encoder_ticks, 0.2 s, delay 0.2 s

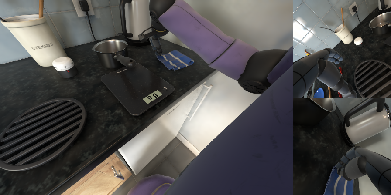R joints 27 22 -11 94 -8 -90 23, 530 -398 34, -14 -31 -94, 91 -40 0, 0, tips 17 36 105, 26 46 107, 7 46 107. L joints 100 34 -101 122 -126 82 -87, 456 104 183, 0 0 -100, -100 0 0, 83, tips 17 11 104, 26 -92 107, 7 -92 107. Torso joints 431. Head -40 48. Camera 205 -51 248, 51 -43 -74, -64 -77 0
2354,2301,1919,3117,1954,1026,2310,0,17,36,105,26,46,107,7,46,107,3188,2432,903,3435,617,2976,1061,83,17,11,104,26,-92,107,7,-92,107,431,1594,2593

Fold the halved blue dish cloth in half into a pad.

2342,2302,1929,3158,1949,998,2320,0,18,43,102,26,40,103,7,43,105,3188,2432,904,3435,617,2976,1061,83,17,11,104,26,-92,107,7,-92,107,431,1594,2593
